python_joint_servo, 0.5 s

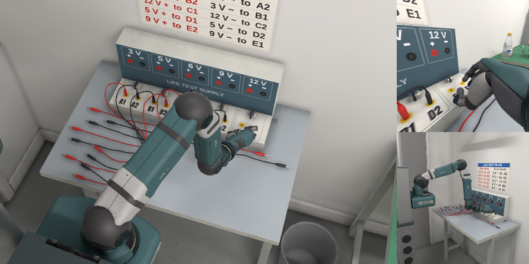R joints 20 61 113 -63 52, 641 -170 78, 74 24 -63, 48 -84 24, 10, tips 17 29 106, 18 65 108, 6 44 74. Torso joints 706. Base. Camera -316 -374 1517, 52 20 -83, 36 -93 0
arm.servo_j([0.344, 1.068, 1.967, -1.094, 0.912])
arm.gripper.move(0.010)
arm.move_thumb(0.017, 0.029, 0.106)
arm.move_index(0.018, 0.065, 0.108)
arm.move_middle(0.006, 0.044, 0.074)
torso.move(0.706)
base.move(0.000, 0.000, 0.000)

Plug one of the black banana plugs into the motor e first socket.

arm.servo_j([0.409, 0.987, 1.959, -0.878, 0.551])
arm.move_index(0.018, 0.065, 0.107)
arm.move_middle(0.006, 0.044, 0.075)
